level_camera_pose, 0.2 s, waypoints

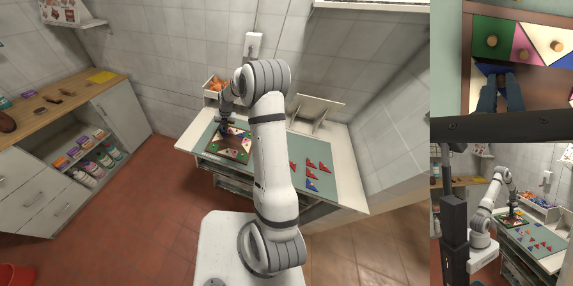R 56 606 616, 0 100 0, 99 0 -16, 11. Base. Camera 662, 0 76 65, 100 0 0
R514651404500600500599500484011 B500500500

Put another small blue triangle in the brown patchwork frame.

R514654404500600500599500484000
